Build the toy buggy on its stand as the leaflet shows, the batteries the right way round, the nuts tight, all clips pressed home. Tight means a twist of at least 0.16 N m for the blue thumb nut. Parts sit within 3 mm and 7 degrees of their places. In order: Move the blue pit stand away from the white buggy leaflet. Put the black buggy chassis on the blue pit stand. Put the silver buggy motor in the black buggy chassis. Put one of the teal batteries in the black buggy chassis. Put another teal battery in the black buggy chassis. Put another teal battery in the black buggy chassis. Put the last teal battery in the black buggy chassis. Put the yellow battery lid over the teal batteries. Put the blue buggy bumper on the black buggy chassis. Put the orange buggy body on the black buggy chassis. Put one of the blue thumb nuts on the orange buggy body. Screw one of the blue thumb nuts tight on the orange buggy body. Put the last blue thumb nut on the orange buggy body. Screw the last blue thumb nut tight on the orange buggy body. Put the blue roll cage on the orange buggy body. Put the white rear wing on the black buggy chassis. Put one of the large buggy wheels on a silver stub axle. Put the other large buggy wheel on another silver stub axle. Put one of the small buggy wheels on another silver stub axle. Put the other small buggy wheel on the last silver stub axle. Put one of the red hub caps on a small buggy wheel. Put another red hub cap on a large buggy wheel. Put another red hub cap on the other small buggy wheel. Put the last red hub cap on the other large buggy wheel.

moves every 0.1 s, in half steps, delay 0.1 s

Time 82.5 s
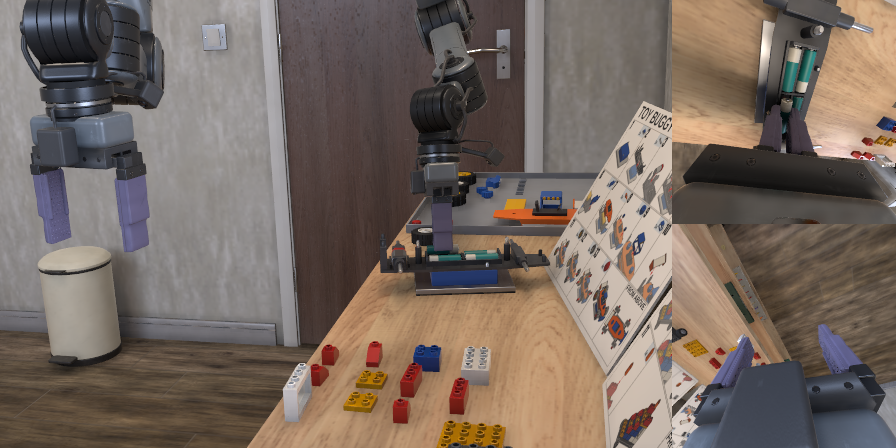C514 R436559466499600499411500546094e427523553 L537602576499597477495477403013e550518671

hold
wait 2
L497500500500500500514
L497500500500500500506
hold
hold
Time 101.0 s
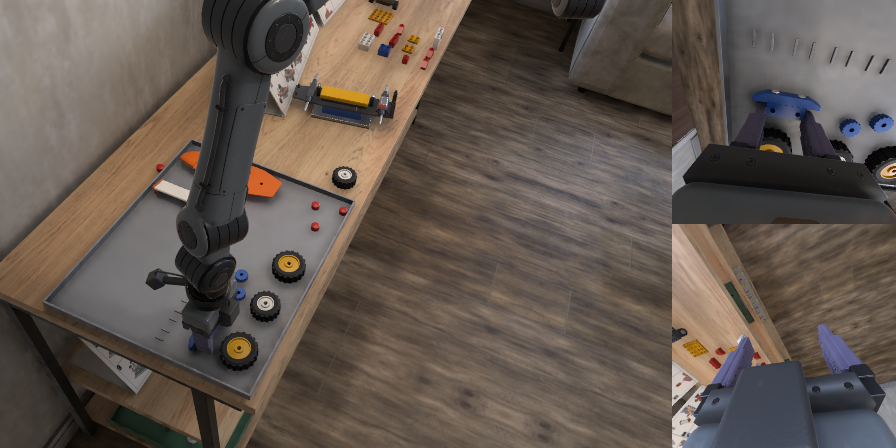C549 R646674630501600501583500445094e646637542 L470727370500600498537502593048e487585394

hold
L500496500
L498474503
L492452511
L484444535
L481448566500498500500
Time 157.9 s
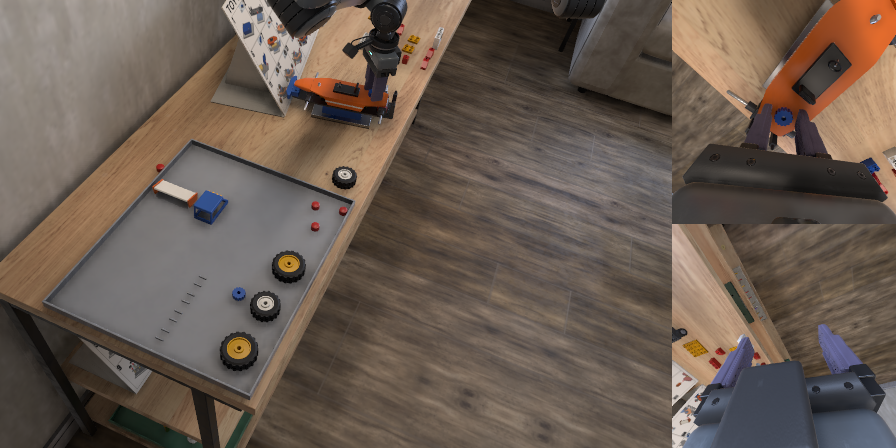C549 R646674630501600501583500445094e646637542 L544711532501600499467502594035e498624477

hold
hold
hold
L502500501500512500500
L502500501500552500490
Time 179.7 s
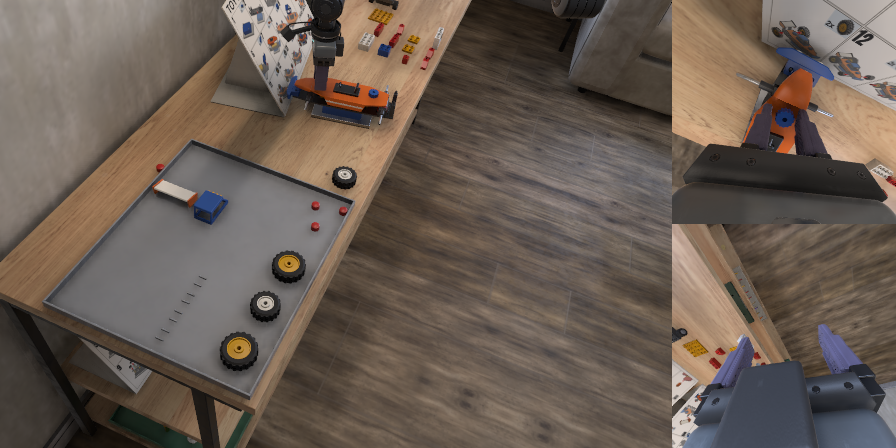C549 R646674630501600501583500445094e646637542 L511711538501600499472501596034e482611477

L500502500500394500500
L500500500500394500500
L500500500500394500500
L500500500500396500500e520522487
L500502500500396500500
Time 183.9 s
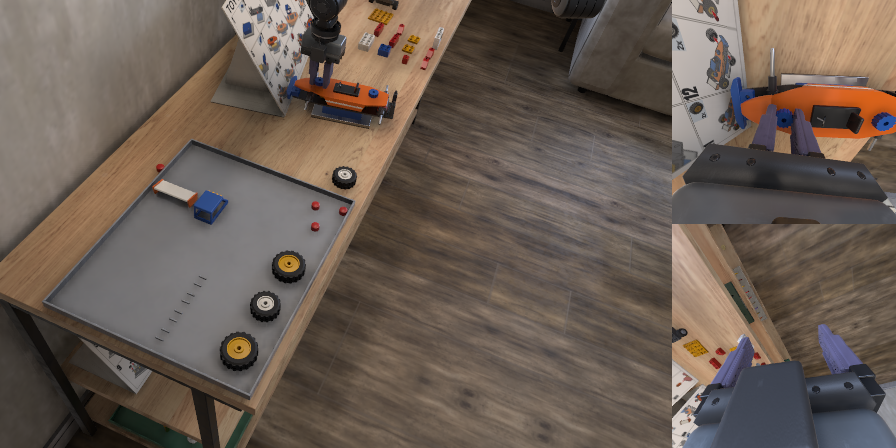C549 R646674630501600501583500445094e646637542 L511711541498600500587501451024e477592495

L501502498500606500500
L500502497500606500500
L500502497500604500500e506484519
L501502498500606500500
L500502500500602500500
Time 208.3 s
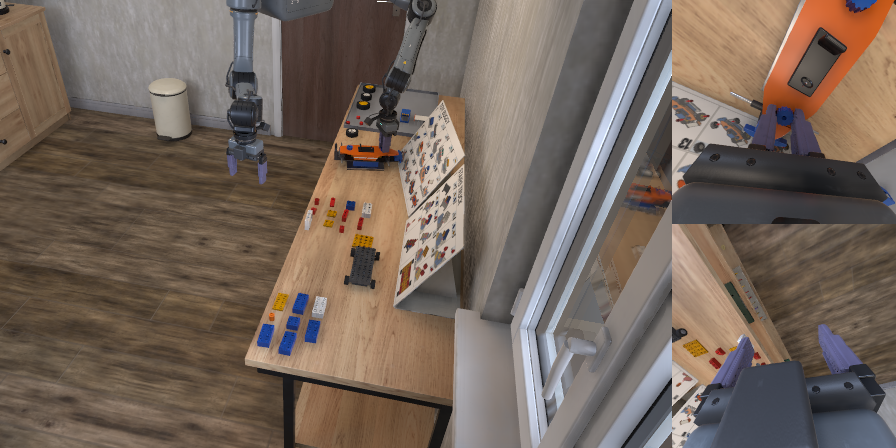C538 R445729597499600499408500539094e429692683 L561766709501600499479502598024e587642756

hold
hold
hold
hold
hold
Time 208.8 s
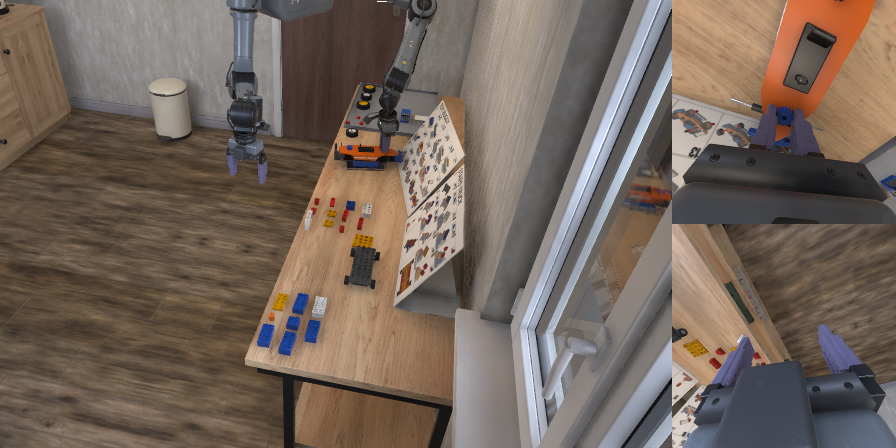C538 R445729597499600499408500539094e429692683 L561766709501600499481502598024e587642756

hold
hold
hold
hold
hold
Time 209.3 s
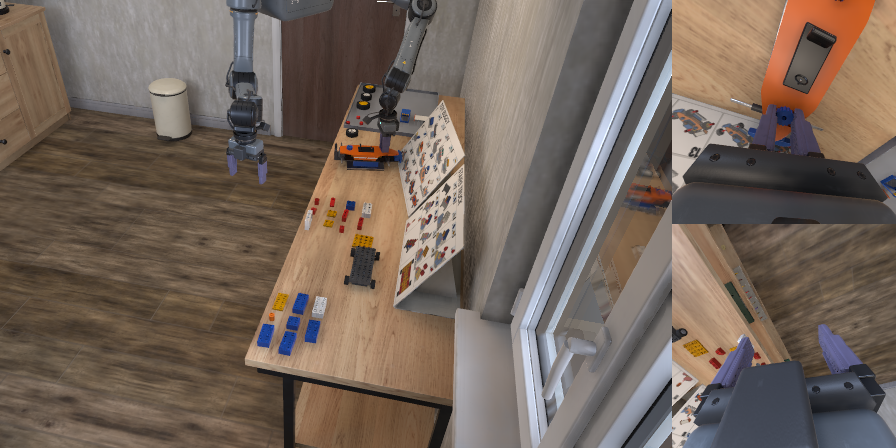C538 R445729597499600499408500539094e429692683 L561766709501600499481502598024e587642756

hold
hold
hold
hold
hold
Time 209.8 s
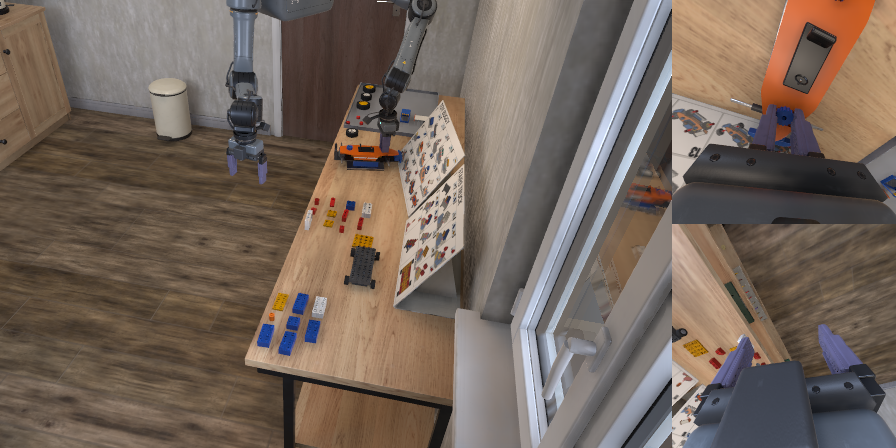C538 R445729597499600499408500539094e429692683 L561766709501600499481502598024e587642756

L499500501501502501530
hold
hold
hold
hold
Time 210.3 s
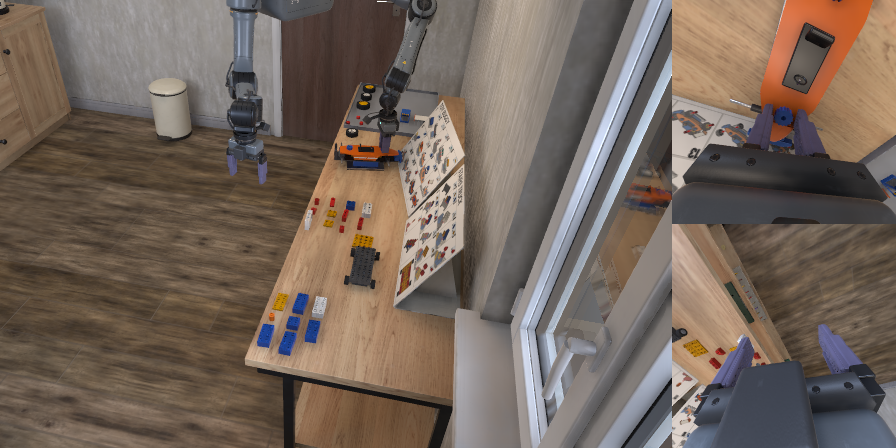C538 R445729597499600499408500539094e429692683 L561766710501600499482501598046e587642756

hold
hold
hold
L506486503499498499500
L511464509499496499500
L528452528500486500500
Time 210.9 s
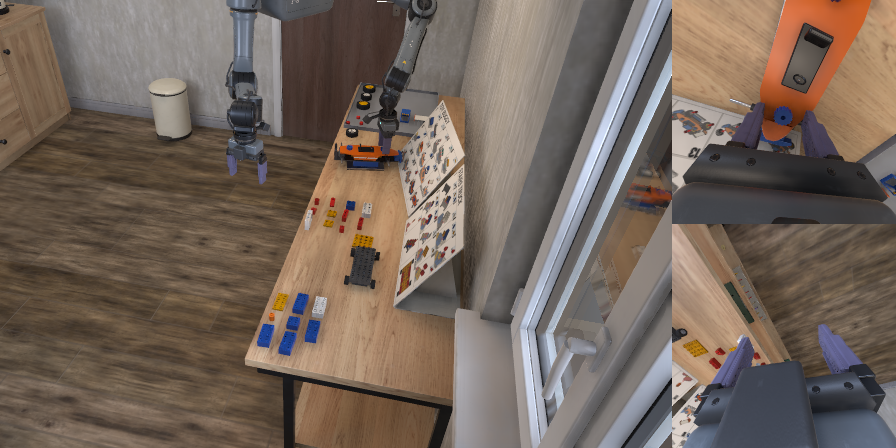C538 R445729597499600499408500539094e429692683 L561764710501600499481502598054e589639758

L553452558501472501500
L570462582501456501500
L572474597500440500500
L566488602500432500500e523478614
L563502605500426500500
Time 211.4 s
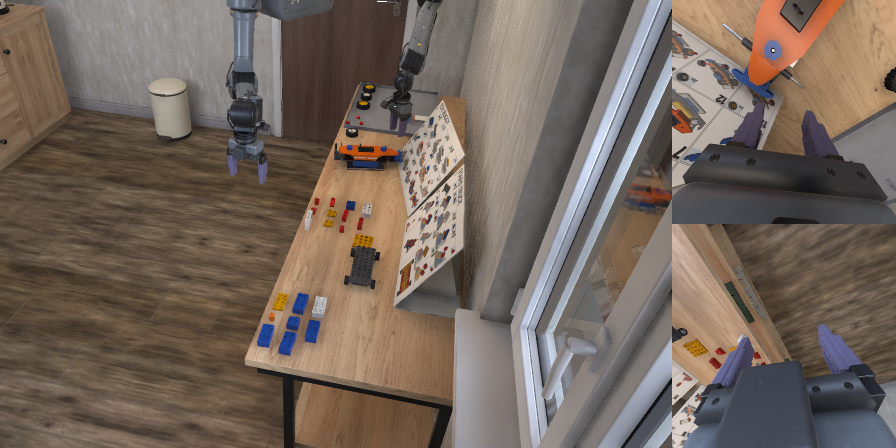C538 R445729597499600499408500539094e429692683 L578753730501600499444501583054e599631784

L560512607500424500500
L553518614500428500500
L544518619500436500500
L536516625500450500500
L530514627500468500500
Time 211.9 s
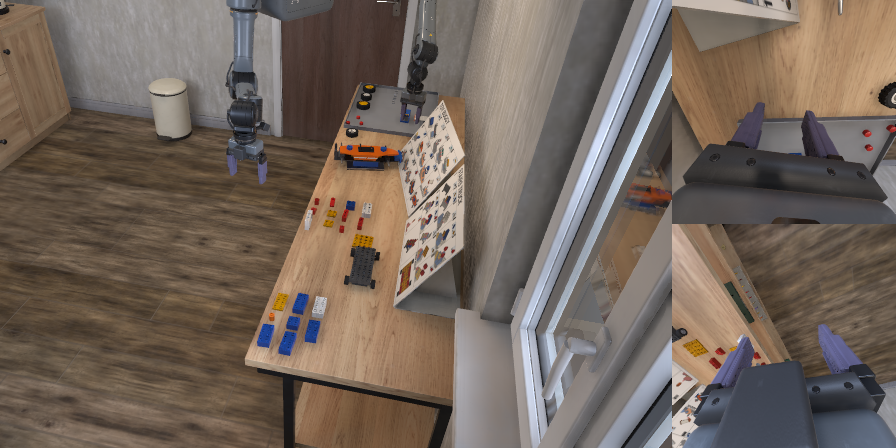C538 R445729597499600499408500539094e429692683 L593756758501600500406501534054e597630809

L521518630500484500500
L513520629
L506520630
L497520624
L491522611e468496551
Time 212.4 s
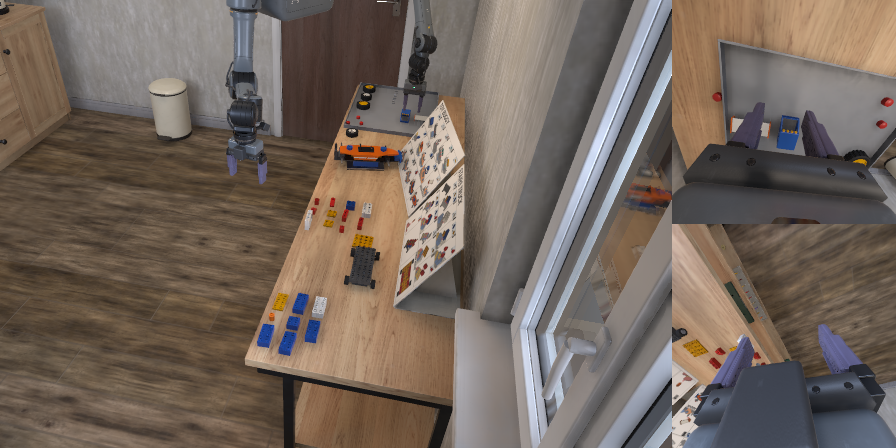C538 R445729597499600499408500539094e429692683 L598762798501600501402501519054e588625836

L492520586
L493512555
L497506527
hold
hold
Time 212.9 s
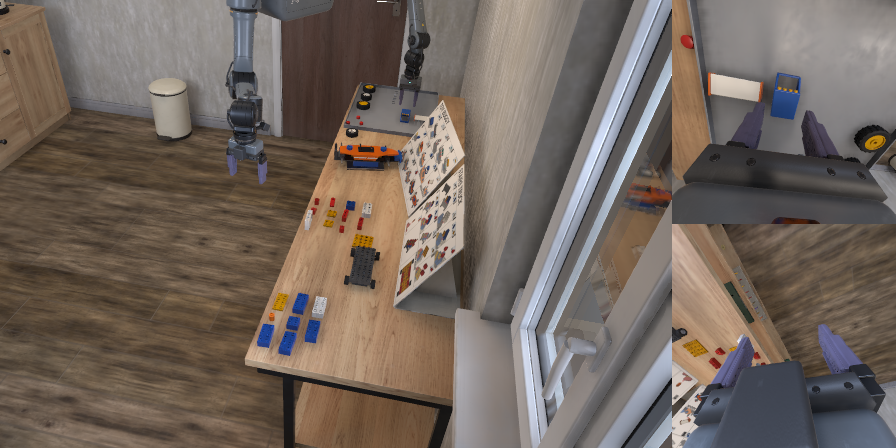C538 R445729597499600499408500539094e429692683 L597766815501600500402501519054e584624841

L500500500
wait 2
L500518497
L502538496
L499542496
L497536497
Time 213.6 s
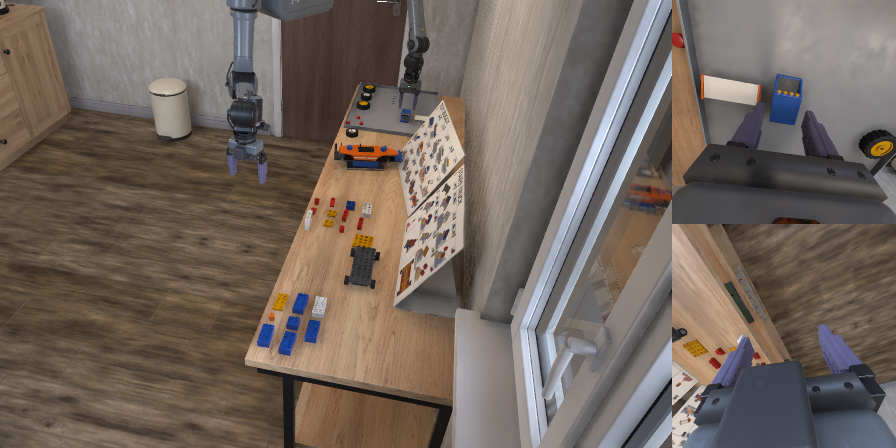C538 R445729597499600499408500539094e429692683 L597771815501600500402501519054e585628838

L499530499
L500522500
L501510499
L500502500
hold
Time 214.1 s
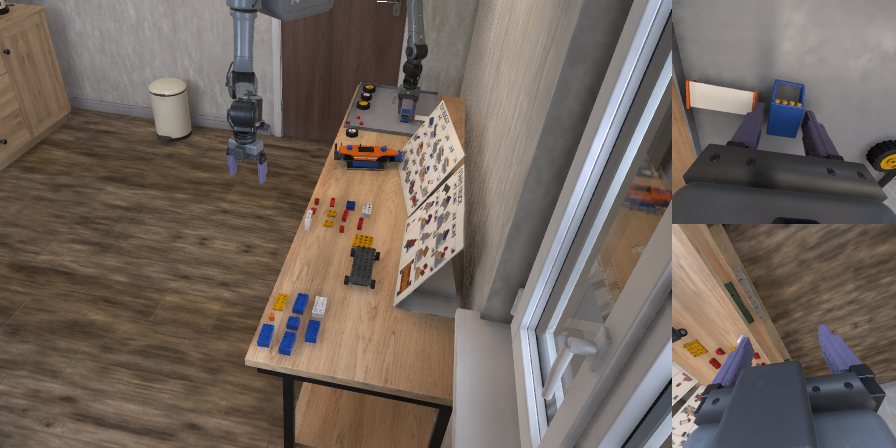C538 R445729597499600499408500539094e429692683 L597777815501600500402501519054e586633833

hold
L500500500499500499477
hold
L499500501500500500500
L500500500
hold
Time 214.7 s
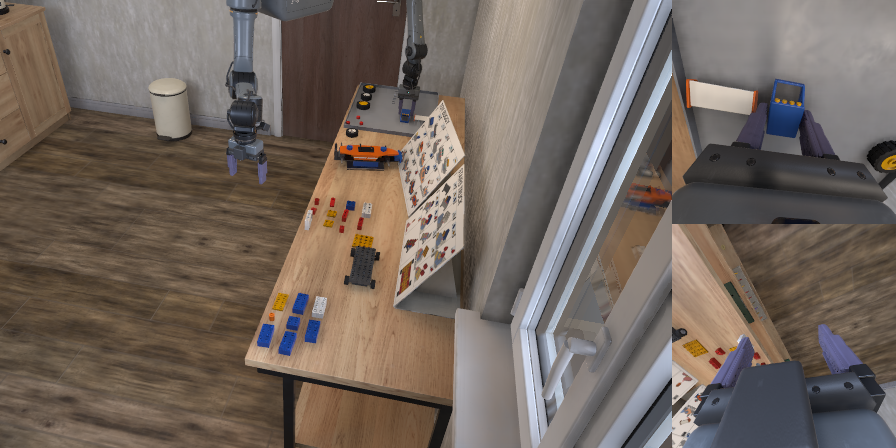C538 R445729597499600499408500539094e429692683 L597777815502600500402502519041e586633834

hold
L500496497
L496480490500496500500
L490462480500488500500
L478454455500470500500
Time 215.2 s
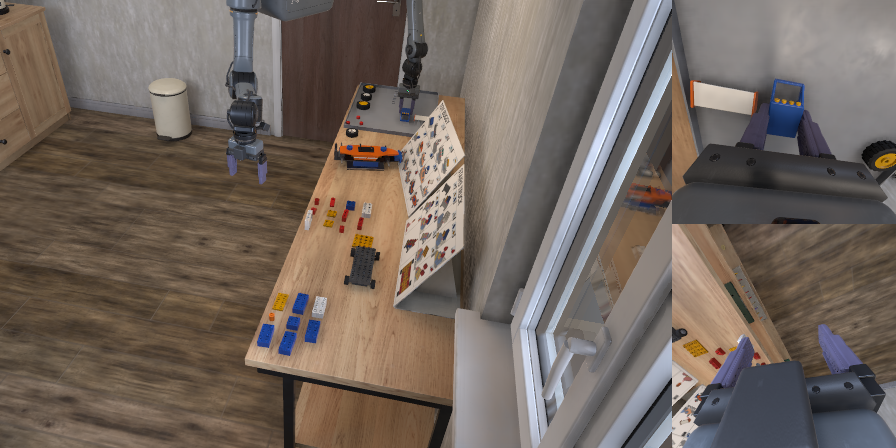C538 R445729597499600499408500539094e429692683 L596774813502600500401502516041e586632835

L466458431501454501500
L461466422501444501500
L462472423500438500500
L462476429500436500500
L463480433500436500500
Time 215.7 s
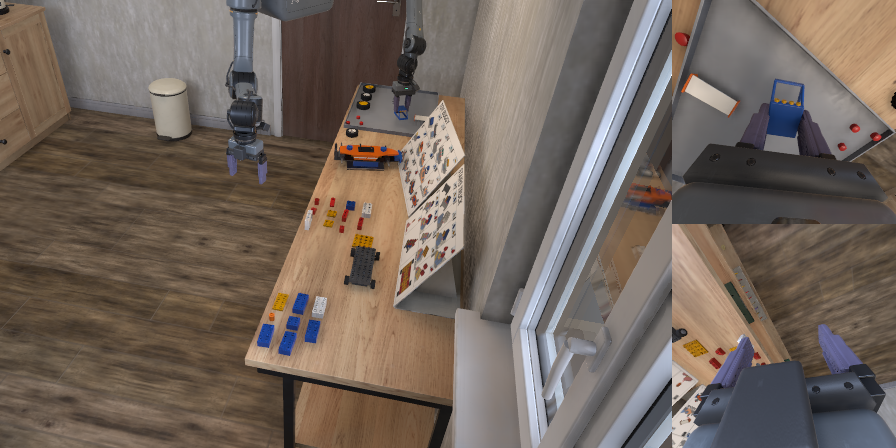C538 R445729597499600499408500539094e429692683 L587764795501600501405502467041e586628836

L465482432500436500500
L468484432500436500500e516516467
L468484432500436500500
L468484432500436500500
L466486431500436500500
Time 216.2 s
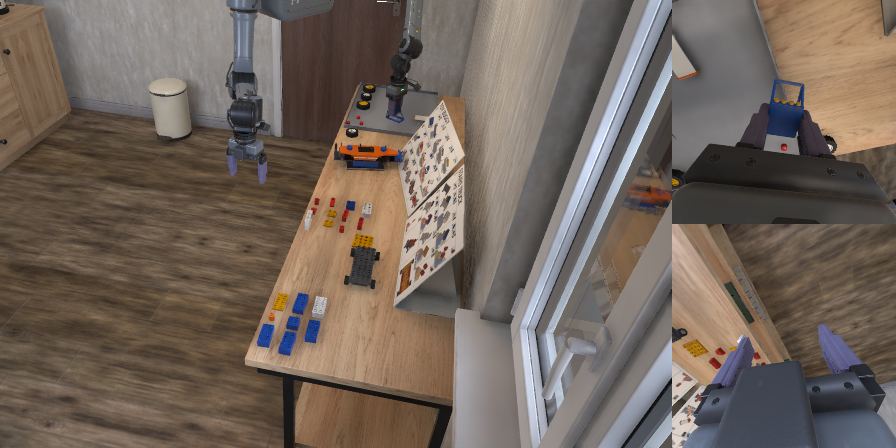C538 R445729597499600499408500539094e429692683 L576758775501600502447502415041e590634826

L462488426500436500500
L458486416501440501500
L454484409501446501500
L452484406500460500500e508536411
L452488406500478500500
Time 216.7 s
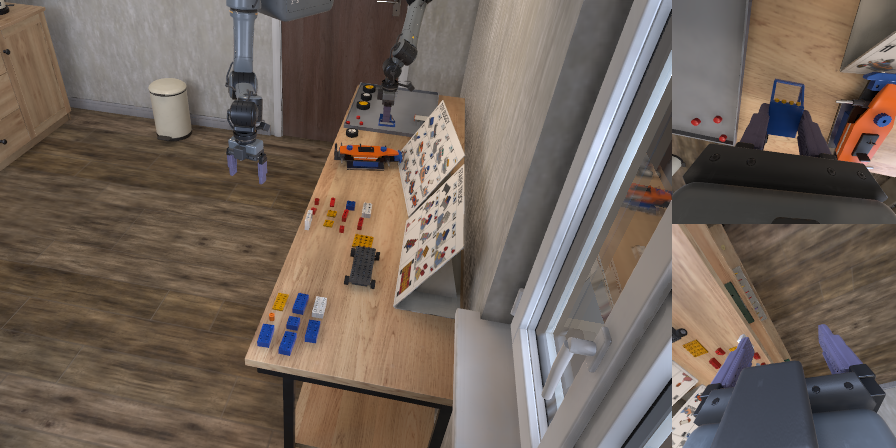C538 R445729597499600499408500539094e429692683 L565754755499600502494502400041e592642813

L453492405500490500500
L453494402
L452492400
L452490400
L454494412
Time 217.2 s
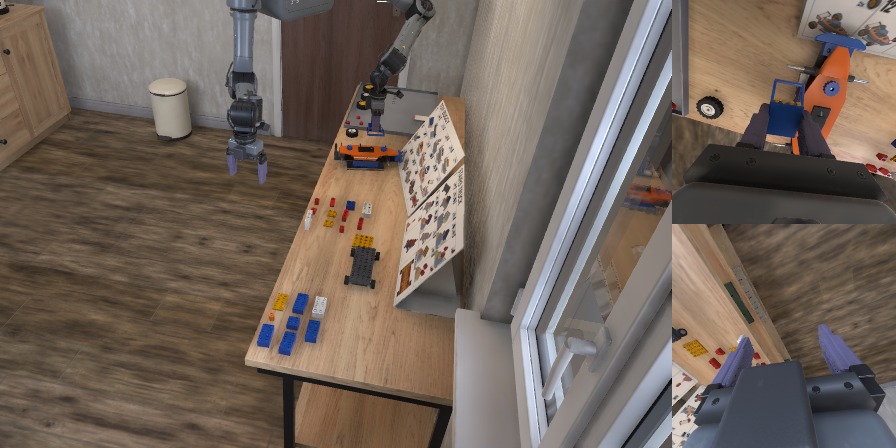C538 R445729597499600499408500539094e429692683 L551752727499600502501502400041e590652785

L461500425
L473502446e477506440
L483502467
L492502486
hold
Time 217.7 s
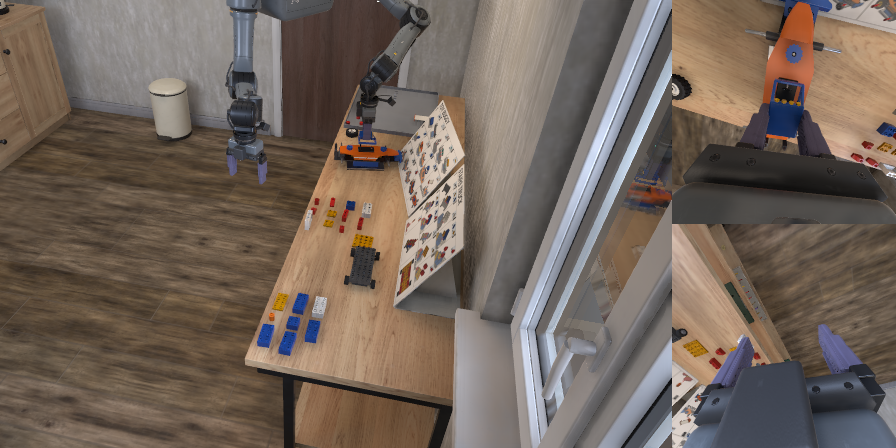C538 R445729597499600499408500539094e429692683 L543752711499600502501502400041e583656765

hold
hold
hold
L500512500
L501524501
L500526503
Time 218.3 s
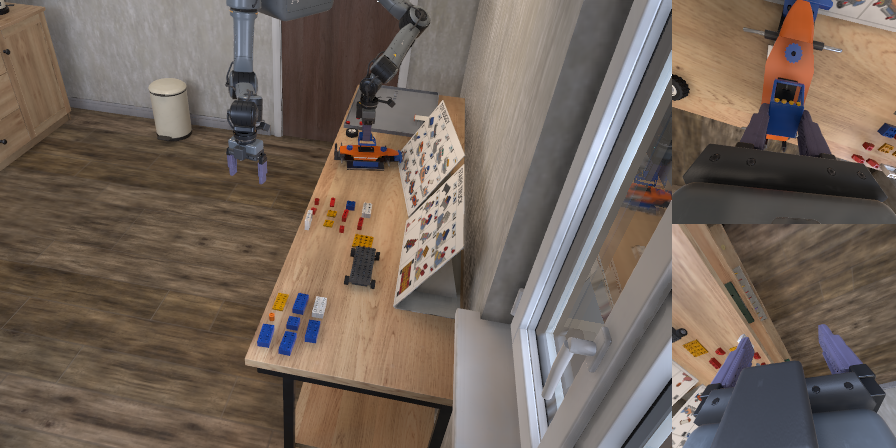C538 R445729597499600499408500539094e429692683 L543754711499600502501502400041e583656765

L500522503
hold
L500502500
L500500500
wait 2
L500502500
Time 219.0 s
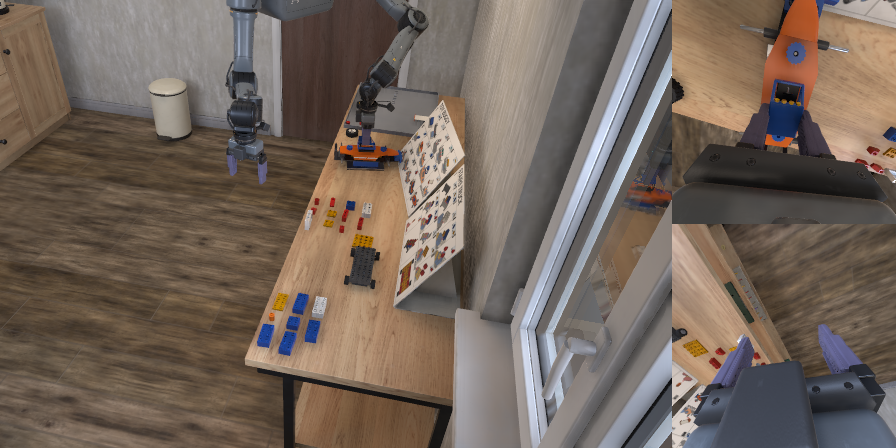C538 R445729597499600499408500539094e429692683 L543758712499600502501502400041e582658766

L500506497
L499508499
L500508500
L500508500501500499500
L500506500
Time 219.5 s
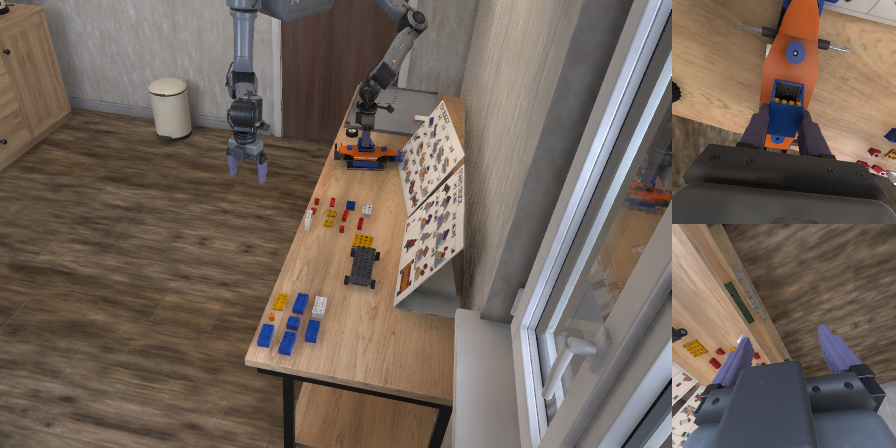C538 R445729597499600499408500539094e429692683 L543759712499600502501502400041e581658766

L500504500
L500502500
hold
hold
L500504500499500501500
L501508501
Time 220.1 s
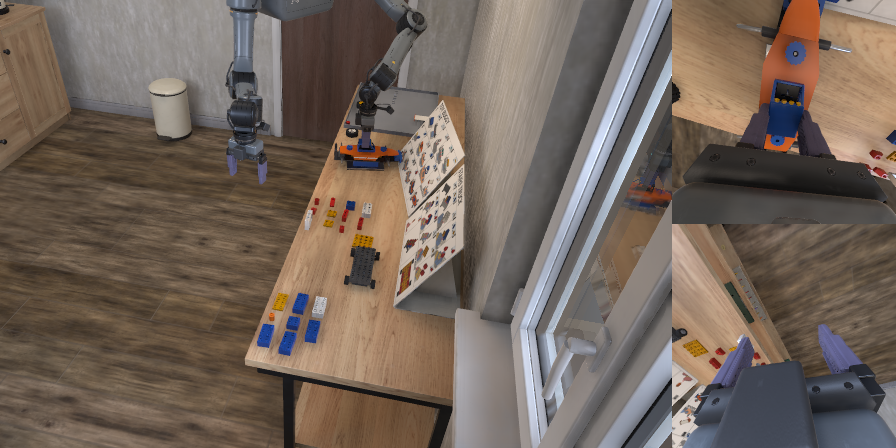C538 R445729597499600499408500539094e429692683 L543761712500600502501502400041e581659765

L501510501
L500510500
L500510500
hold
hold
L499500499
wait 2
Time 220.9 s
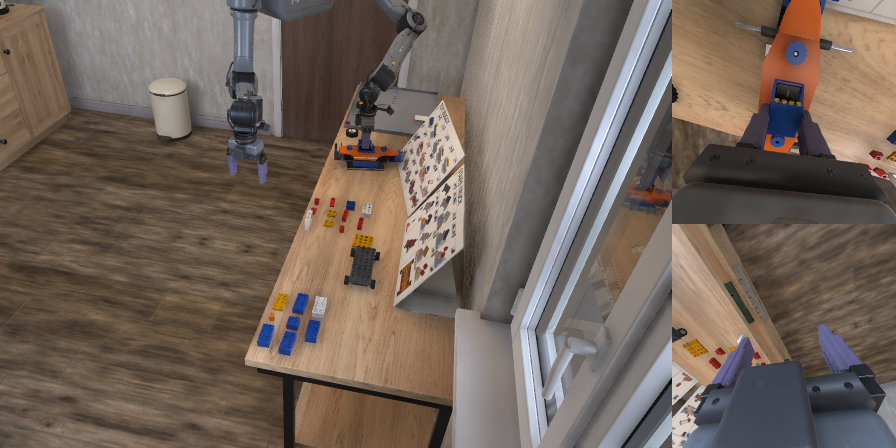C538 R445729597499600499408500539094e429692683 L543761712500600502501502400041e581659766

hold
L500500500500500500500
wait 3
L500500500500500500540
L500500500500500500540
L500500500500500500540
L500500500500500500540
L500500500500500500540
L500500500500500500540
L500500500500500500532
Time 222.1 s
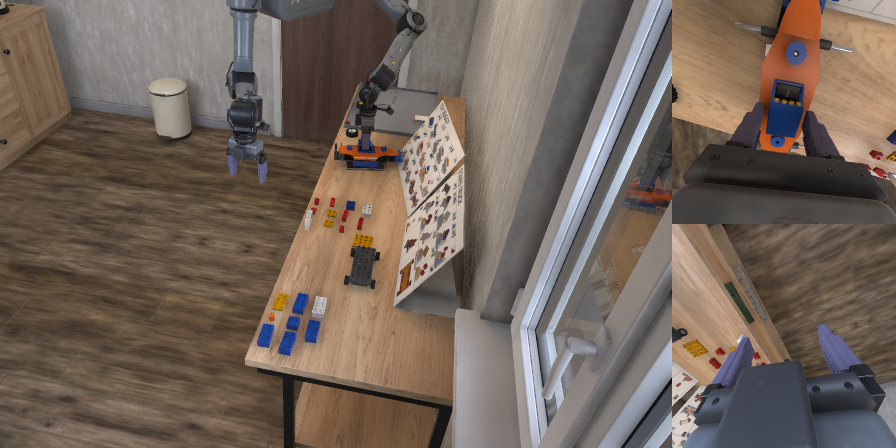C538 R445729597499600499408500539094e429692683 L543761712500600502501502400070e581659766

hold
hold
hold
L501496501
L505480509500502500500
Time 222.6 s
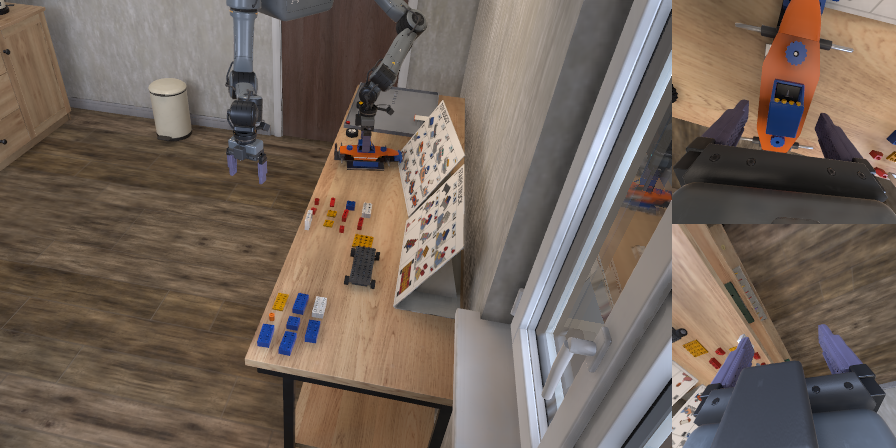C538 R445729597499600499408500539094e429692683 L543761712500600502501502400094e581659766

L515464522500504500500
L533458545500510500500
L547464566500518500500
L559482582501528501500
L564500588501536501500
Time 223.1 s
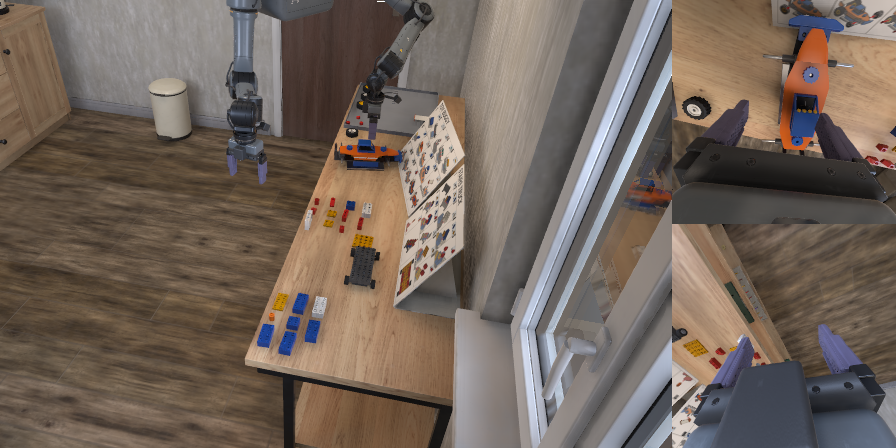C538 R445729597499600499408500539094e429692683 L553752726500600502486502401094e590651781

L567510591500542500500
L565514592500546500500
L563514592500550500500e513458586
L561514590500554500500e508456580
L565514589500556500500
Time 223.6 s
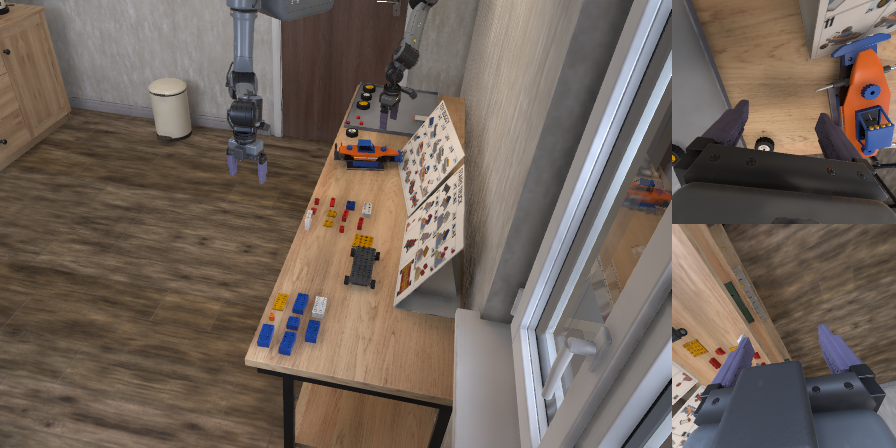C538 R445729597499600499408500539094e429692683 L572755751500600502443502418094e595640806

L567514591500558500500
L565512592500558500500
L567512594500558500500
L568514592500558500500
L568516589500556500500
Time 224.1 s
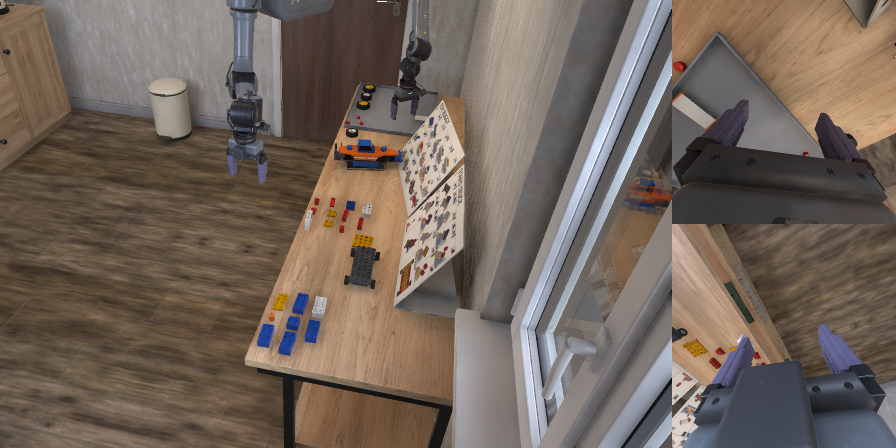C538 R445729597499600499408500539094e429692683 L589759773501600502411502455094e593633821

L567518591500552500500
L567518591500550500500
L565520589500546500500e495488515
L564522585500540500500
L559522576500534500500
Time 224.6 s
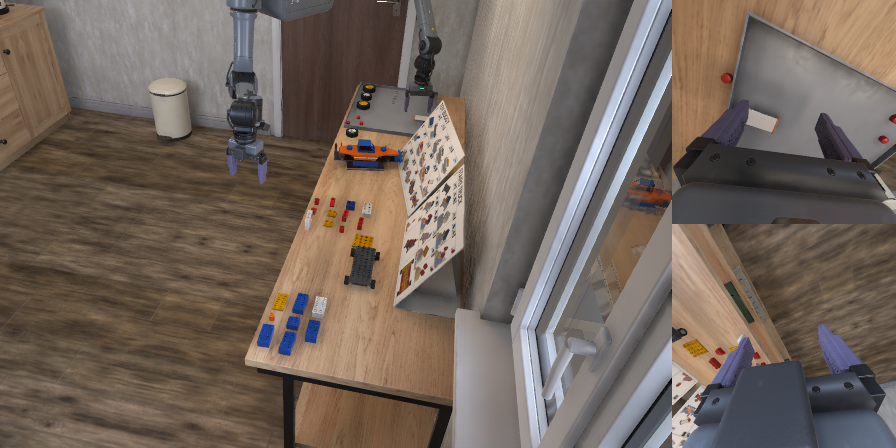C538 R445729597499600499408500539094e429692683 L608764798501600501400501501094e590628831

L548520567500526500500
L532514547500516500500
L517508525500508500500
L508504509500504500500
L501500501
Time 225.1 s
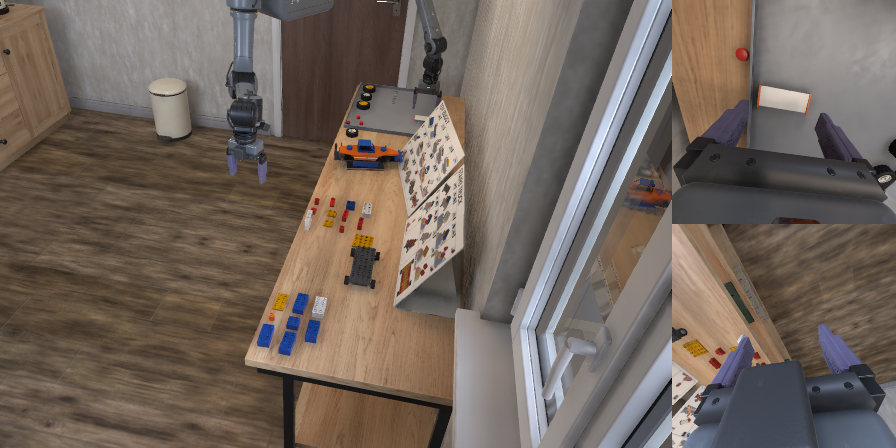C538 R445729597499600499408500539094e429692683 L617768811501600500402501520094e589630830

hold
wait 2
L499518499500500497500
L496534498
L496540498500498500500
L499538499
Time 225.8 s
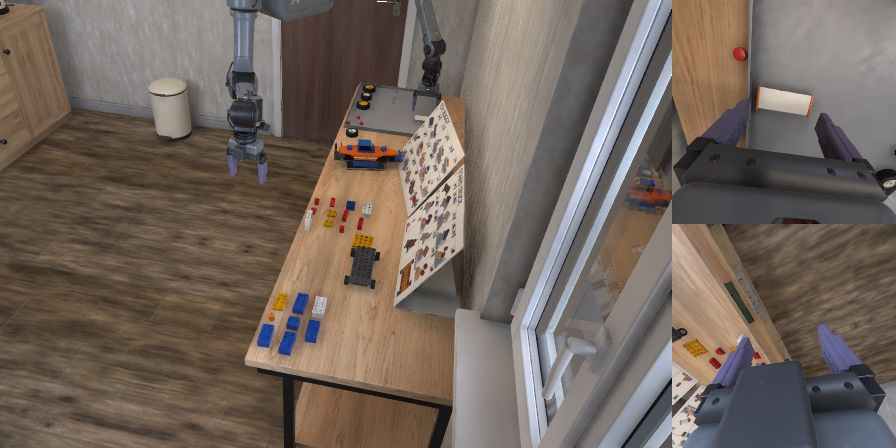C538 R445729597499600499408500539094e429692683 L617772811502600501402502520094e590632828

L500530500
L499520501
L500510500
hold
hold
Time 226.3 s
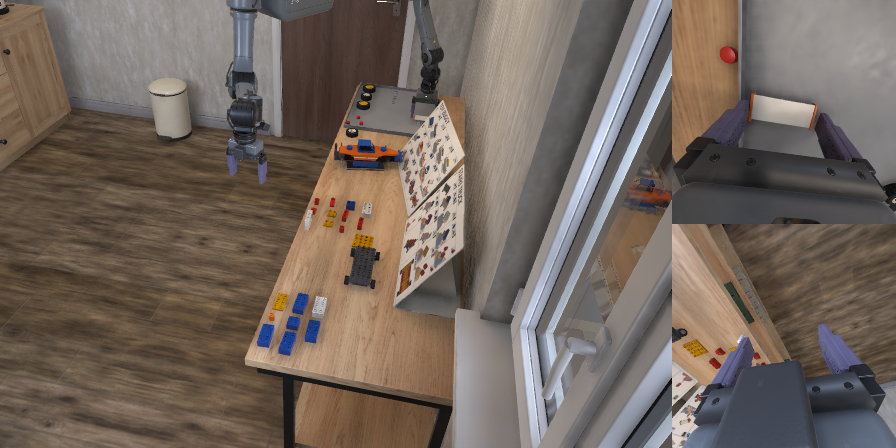C538 R445729597499600499408500539094e429692683 L617779811502600500402502519094e590638824

hold
hold
L500500500500500500480
hold
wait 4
L499486499
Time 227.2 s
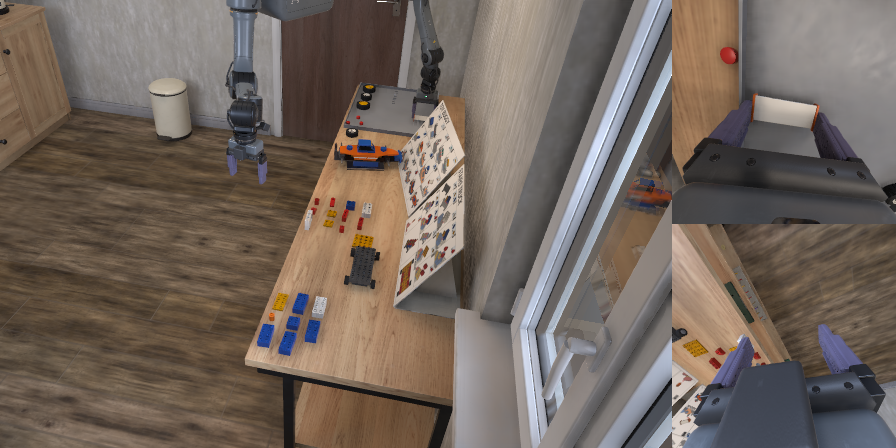C538 R445729597499600499408500539094e429692683 L617779811502600500402502519085e590638824

L496464496
L484448482500498500500
L462446462500492500500
L442454442500486500500
L428464430500478500500
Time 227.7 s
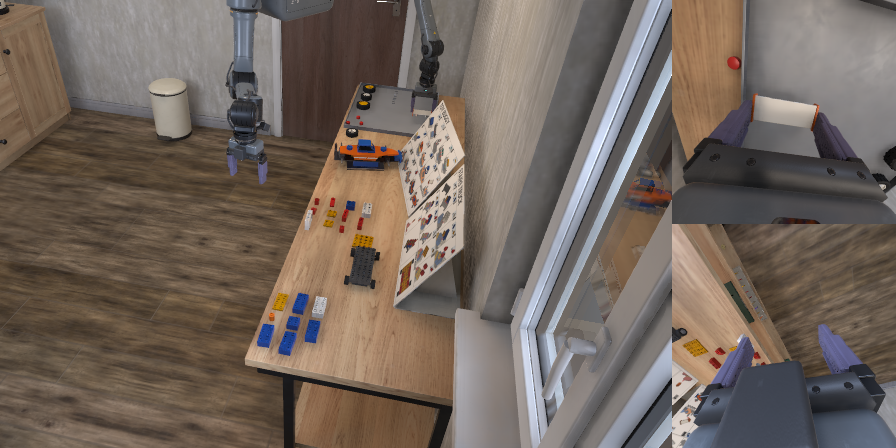C538 R445729597499600499408500539094e429692683 L611768805503600501401502514085e589628832

L421472426500472500500
L421480426499468501500e509500483
L420482424500464503500e512506475
L420480421501460501500
L418482423500456500500
